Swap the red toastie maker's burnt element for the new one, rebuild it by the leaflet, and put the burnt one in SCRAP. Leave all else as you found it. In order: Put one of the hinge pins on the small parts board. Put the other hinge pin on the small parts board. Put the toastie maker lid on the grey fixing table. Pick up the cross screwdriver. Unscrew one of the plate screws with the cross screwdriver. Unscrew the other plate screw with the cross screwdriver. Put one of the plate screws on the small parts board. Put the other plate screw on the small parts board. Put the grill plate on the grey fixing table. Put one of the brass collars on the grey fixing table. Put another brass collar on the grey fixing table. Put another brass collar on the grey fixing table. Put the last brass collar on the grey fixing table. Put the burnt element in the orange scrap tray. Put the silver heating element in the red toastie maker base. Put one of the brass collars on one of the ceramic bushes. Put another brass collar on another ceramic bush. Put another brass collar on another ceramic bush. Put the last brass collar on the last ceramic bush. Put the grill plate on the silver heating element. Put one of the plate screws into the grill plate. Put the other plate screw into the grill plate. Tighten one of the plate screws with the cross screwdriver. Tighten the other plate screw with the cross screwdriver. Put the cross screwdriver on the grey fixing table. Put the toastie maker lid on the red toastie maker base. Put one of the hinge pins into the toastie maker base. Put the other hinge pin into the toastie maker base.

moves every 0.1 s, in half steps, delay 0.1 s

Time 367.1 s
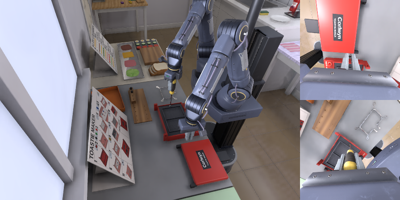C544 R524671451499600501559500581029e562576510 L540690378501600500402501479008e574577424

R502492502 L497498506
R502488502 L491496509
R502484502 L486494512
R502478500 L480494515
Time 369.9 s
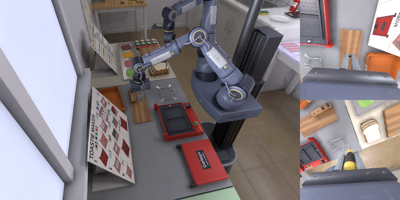C544 R519650522499600499505501600029e585575564 L476688450500600499402500479008e548604464

R495492576502484500500 L458508573
R497492568502484500500 L464512568
R499494566500484500500 L467518562
R500494557500486500500 L474526553
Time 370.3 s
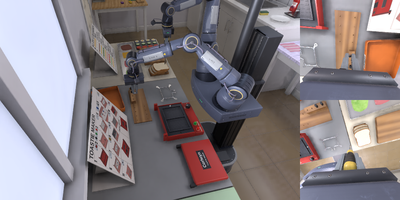C544 R518649538499600500493500600029e590577567 L467691465500600499402500479008e543614467

R499492552500488500500 L482534546
R498492544502490500500e503504508 L489536535
R499494538502490500500 L493536523
R499494534500492500500 L495536520
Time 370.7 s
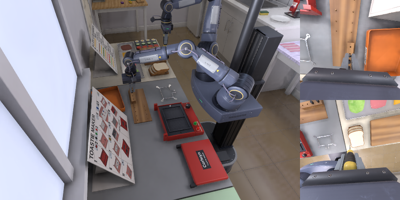C544 R517648548500600499485500599029e592578569 L463698474500600499402500479008e540622469

R502496529500494500500 L498534518
R501496520502494500500 L500526514
R500496516502494500500 L501520508e497522510
R500496512 L501512504
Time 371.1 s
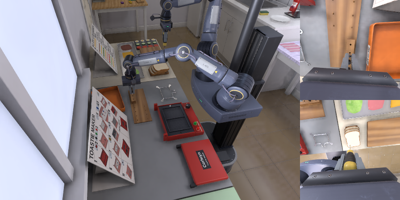C544 R517648554500600500480500598029e593578569 L463704478500600500402500479008e538626470

L502506502
R504498503 L502500500
hold
R502498498
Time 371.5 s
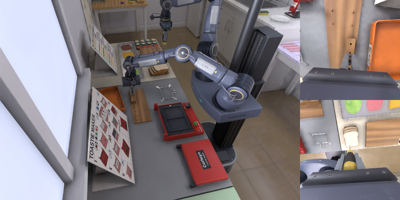C544 R517648556500600500479500598029e593578569 L462706478500600500402500479008e538627471

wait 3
R505498497 L503498496
R505498495 L505498495
hold
hold
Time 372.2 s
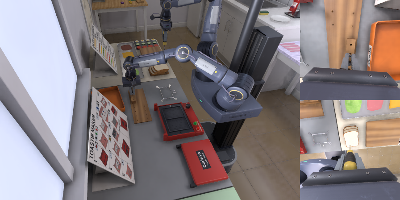C544 R517648555500600500479500598029e593578570 L463706478500600500402500479008e539627471

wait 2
L500498498
L500500498500498500500
L500502498
L502504498
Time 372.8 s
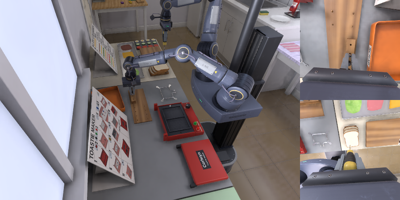C544 R517648555500600500479500598029e593578570 L462706478500600500402500478008e538628471

L502506498
L502508500
L502508500
L502506500
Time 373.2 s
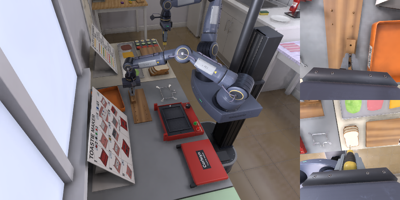C544 R517648555500600500479500598029e593578570 L462708478500600499402500478008e538629471

L502504498
L500502498
hold
L502500498
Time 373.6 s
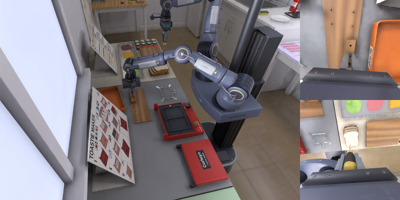C544 R517648555500600500479500598029e593578570 L462709478500600500402500478008e538629471

hold
hold
hold
L502498498500500500512
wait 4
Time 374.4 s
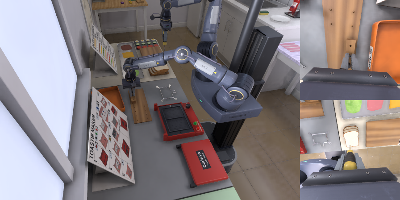C544 R517648555500600500479500598029e593578570 L462709478500600499402500478015e538629471

hold
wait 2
L502490498
L502478498
L502460500
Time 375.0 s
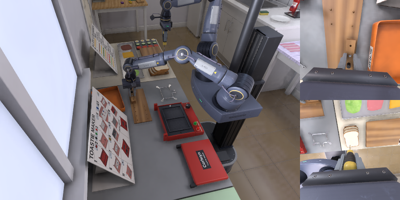C544 R517648555500600500479500598029e593578570 L462708478500600499402500478020e538628471

L506446499
L521436491
L539436481
L558458474
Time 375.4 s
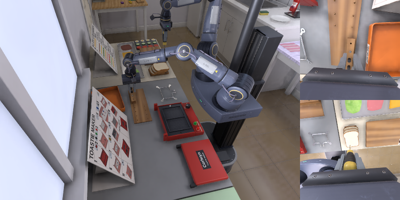C544 R517648555500600500479500598029e593578570 L464697477500600500402500478020e542619471

L571482467
L580494465
L580496465
L579496467e550448507
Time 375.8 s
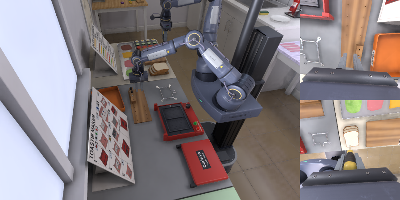C544 R517648555500600500479500598029e593578569 L479693470500600500402500478020e553604473

L579496467e550452505
L582496465e551454499
L582496465e549456493
L580494465e548458490
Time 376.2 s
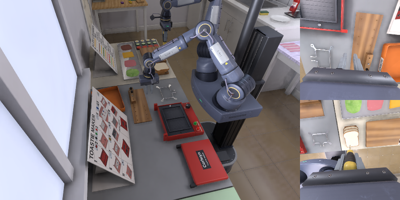C544 R517648555500600500479500598029e593578569 L495693464500600500402500478020e564594473

L579494467e546458488
L579496467e544462486
L582500463e545464482
L580504463e541470481
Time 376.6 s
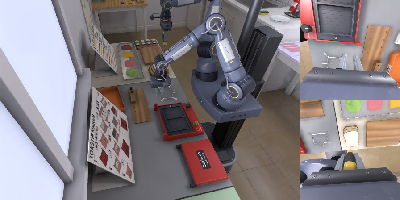C544 R517648555500600500479500598029e593578569 L511692457500600500402500478020e574586470

L575512466e533476482
L550530477e507494491
L528546486e482508498
L511544493e473514502
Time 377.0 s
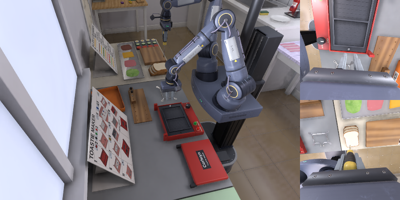C544 R517648555500600500479500598029e593578569 L523697451500600500402500478020e576584467

L504528499e479510503
Le490506501
hold
L502498498
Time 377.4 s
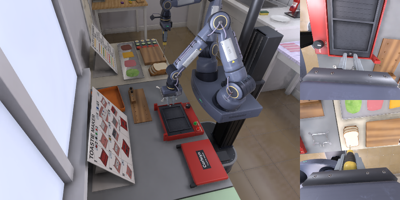C544 R517648555500600500479500598029e593578569 L524702451500600499402500478020e574585467

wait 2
L502500498
L502502498
L502504498502500500500
L500506500
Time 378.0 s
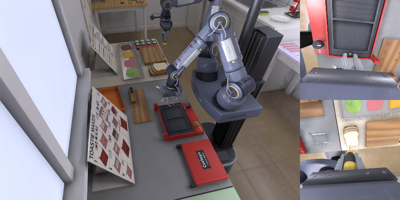C544 R517648555500600500479500598029e593578569 L524703451500600500402500478020e573585467

L500508500
L502510500500502500500
L502510500
L502510500
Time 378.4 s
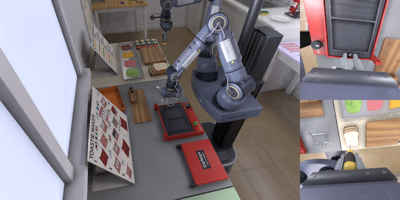C544 R517648555500600500479500598029e593578569 L524705451501600500402501479020e571586467

L502510498
L502508498
L502506498
hold
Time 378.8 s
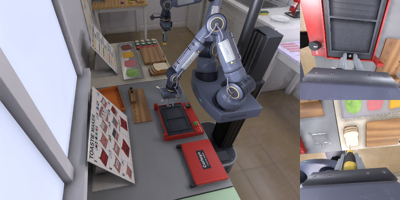C544 R517648555500600500479500598029e593578569 L523707451501600500402501479020e570587467

hold
hold
L502498498500500500493
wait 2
L502500498500500500504
L502500498500500500495
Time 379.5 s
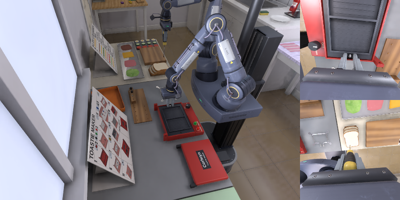C544 R517648555500600500479500598029e593578569 L523707451501600500402501479013e570587467

hold
hold
L502498500500500502504
L502498500500500502504
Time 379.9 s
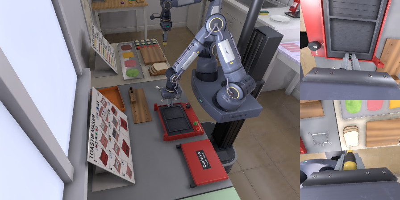C544 R517648555500600500479500598029e593578569 L523707451501600500402501479009e570587467

hold
hold
hold
hold
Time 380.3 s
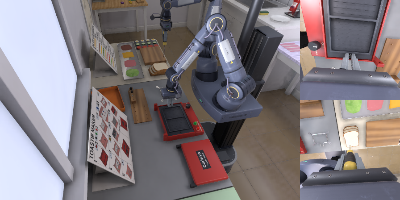C544 R517648555500600500479500598029e593578569 L524707451500600500402500479008e570587467

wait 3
L502498498
hold
L502496498
L503494496
L503492496
L502492498
L502490498
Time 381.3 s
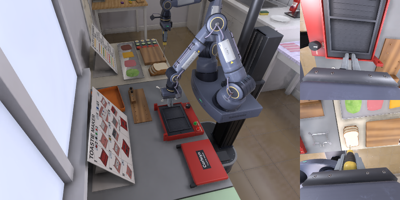C544 R517648555500600500479500598029e593578569 L523706451500600500402500479008e571586467

L502490498
L502490498
L504490499
L504490499
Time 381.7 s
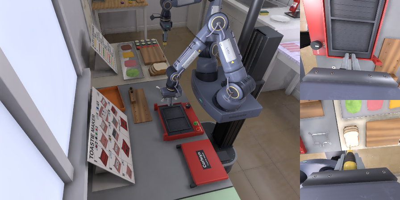C544 R517648555500600500479500598029e593578569 L523704451500600500402500479008e572586467

L504490501
L502490500
L502492498
L502494498
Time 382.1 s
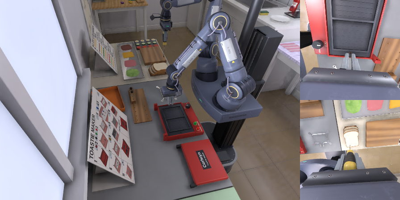C544 R517648555500600500479500598029e593578569 L524702451500600500402500479008e574585467

L502494498
hold
hold
hold
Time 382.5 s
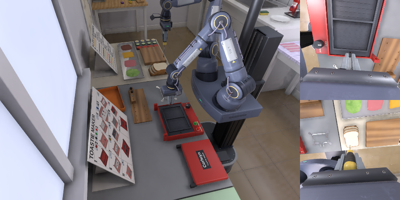C544 R517648555500600500479500598029e593578569 L524701451500600500402500479008e574584467

L503492496
L503480496
L498462498
L492452501
